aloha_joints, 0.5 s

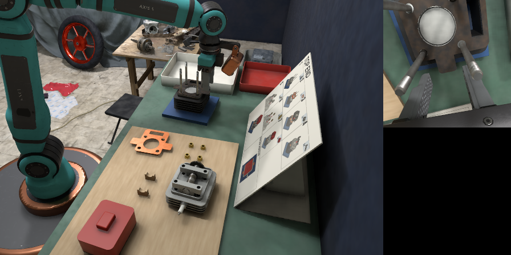R joints -3 4 101 0 75 27, 691 32 902, 0 0 -100, 42 91 0, 42. Camera 543 -861 1442, 8 77 -63, 100 -10 0
[-0.051, 0.071, 1.767, 0.002, 1.302, 0.479, 0.39]

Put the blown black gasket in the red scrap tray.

[-0.052, 0.078, 1.813, -0.002, 1.242, 0.482, 0.02]
